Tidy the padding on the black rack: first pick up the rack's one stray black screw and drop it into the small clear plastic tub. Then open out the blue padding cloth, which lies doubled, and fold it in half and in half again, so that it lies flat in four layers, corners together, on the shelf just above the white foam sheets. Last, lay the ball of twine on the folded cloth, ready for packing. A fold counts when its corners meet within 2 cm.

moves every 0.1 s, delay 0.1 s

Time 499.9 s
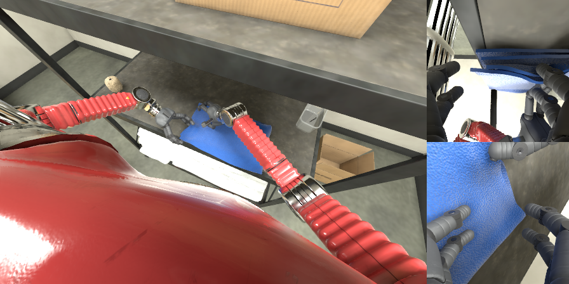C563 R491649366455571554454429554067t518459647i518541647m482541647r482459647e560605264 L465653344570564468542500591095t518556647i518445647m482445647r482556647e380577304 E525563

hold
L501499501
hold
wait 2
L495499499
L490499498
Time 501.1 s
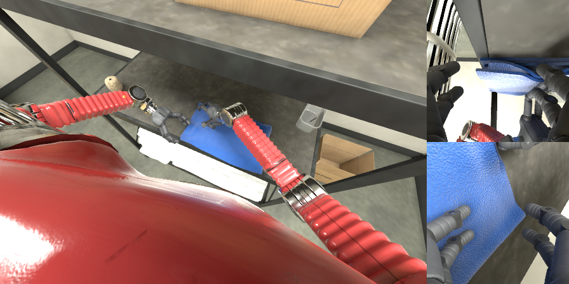C563 R491649366455571554454429554066t518459646i518541647m482541647r482459647e560605264 L459654345568567469542500591095t518556647i518445647m482445647r482556647e378574304 E525563

R501488499 L486504502502500503500
R505484495500501500500 L492502501
R511483491500503500500t500500501r500501500 L497500500
R519485486500505500500
R526488481500507500500
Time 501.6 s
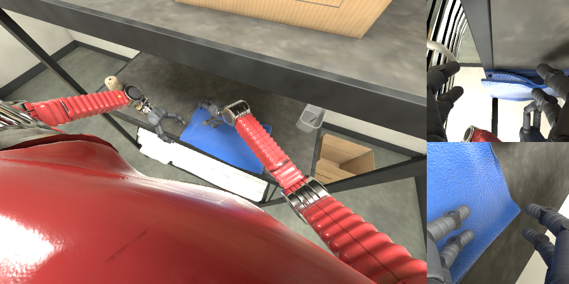C563 R495642364456571555456429556067t518459646i518541647m482541647r482458647e565607261 L454655346566569470542500591095t518556647i518445647m482445647r482556647e377573304 E525563

R530490478499508500500
R530490479499507499500
R525491483499506499500
R518493487500505500500
R509495493500503500500
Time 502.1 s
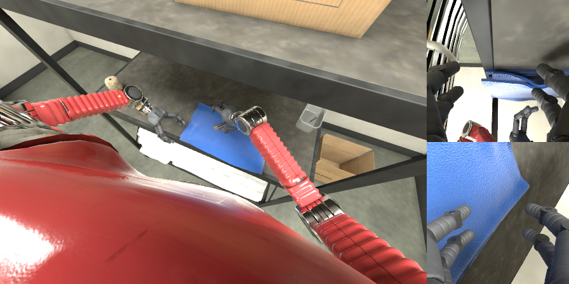C563 R509637354464572560463430561066t518459647i518541647m482541647r482459647e574611250 L454655346566569470542500591095t518556647i518445647m482445647r482556647e377573304 E525563

hold
hold
L500499500
R500499500
L503499497
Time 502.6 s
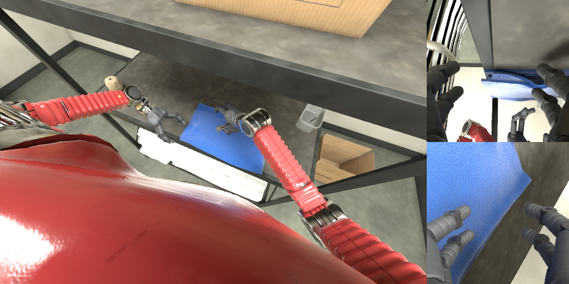C563 R511637353465572560464431562066t518459647i518541647m482541647r482459647e574612249 L454655346566569470542500591095t518556647i518445647m482445647r482556647e377573304 E525563

L505499494499500499500
L507499492
L507499492499500499500
L509497493499500497500
L510495494498500495500
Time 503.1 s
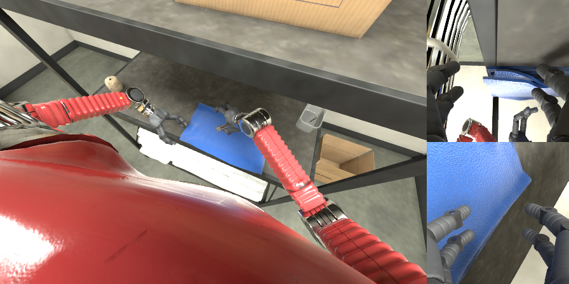C563 R511637353465572560464431562066t518459647i518541647m482541647r482459647e574611249 L457655343567568469542500591095t518556647i518445647m482445647r482556647e377574303 E525563

L509494495498500494500
L508494494498500495500
L507496492
L506498490
L502499490
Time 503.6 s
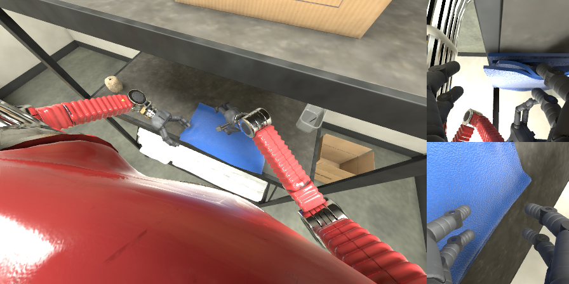C563 R511637353465572560464431562066t518459647i518541647m482541647r482459647e574611249 L462653340572562467542500591095t518556647i518445647m482445647r482556647e377575302 E525563

L499499492
L498499492
L499499493
L499499495
hold
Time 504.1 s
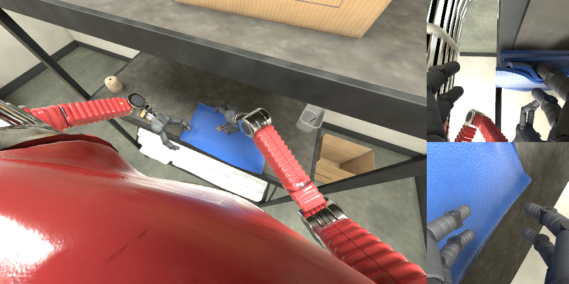C563 R511637353465572560464431562066t518459647i518541647m482541647r482459647e574611249 L462653336572562467541500591095t518556647i518445647m482445647r482556647e375573301 E525563

hold
hold
hold
R510501492499502500500 L500498497
R520502483498504499500 L499498494499500499500
R527503477498506499500 L499499492
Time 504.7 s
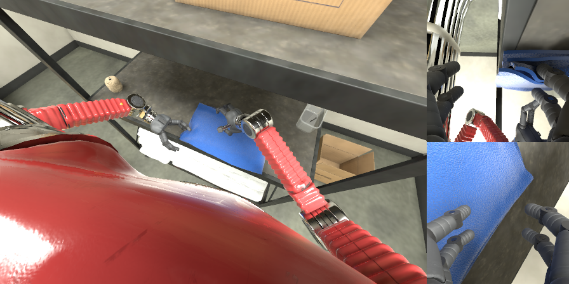C563 R515638350467573560465432564066t518459647i518541647m482541647r482459647e576612246 L462653334572561467541500591095t518556647i518445647m482445647r482556647e375573300 E525563

R529504475498507499500 L498499491500500499500
R531505475497507498500 L498499492
R530505476497507498500 L498499493
R526506479498506499500 L499500492
R522508483499504499500 L499500492
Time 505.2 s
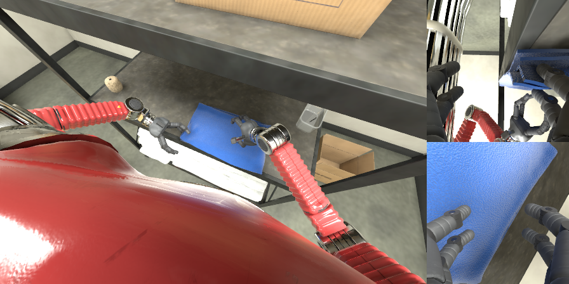C563 R531641337476576560472435571066t518459647i518541647m482541647r482459647e584614232 L461653330572561467541500591095t518556647i518445647m482445647r482556647e373571298 E525563

R516509487 L499499496
R512508491500501500500
R507504495
R503501498
hold
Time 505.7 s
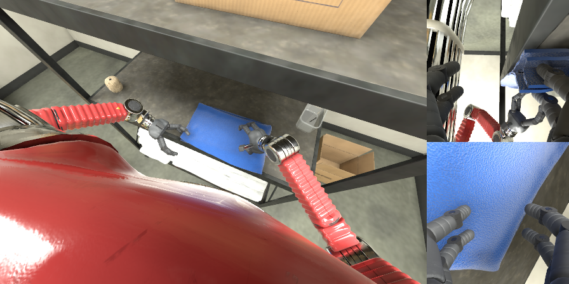C563 R537644333478576561473435571066t518459647i518541647m482541647r482459647e588614226 L461653329572561467541500591095t518556647i518445647m482445647r482556647e373571298 E525563

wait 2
R500501500500501500500 L500500499
R500504500500502500500 L500501499
R500506500 L500502499
R500505500500501500500 L500502500
R500505499500502500500 L500502500
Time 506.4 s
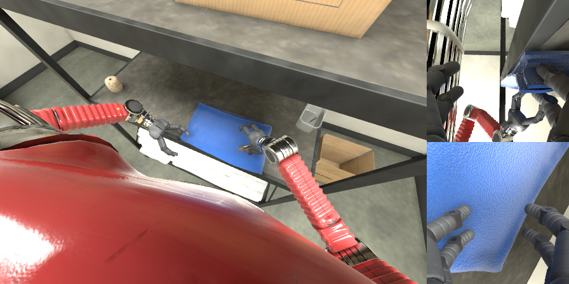C563 R537647333479576561475436572066t518459647i518541647m482541647r482459647e587615225 L461654329572561467541500591095t518556647i518445647m482445647r482556647e373572298 E525563

R500505499500502500500 L500502499500500501500
R500506500500502500500 L500501499
R500506500 L500501500
R502503499500502500500 L500502500t501499500
R504501498
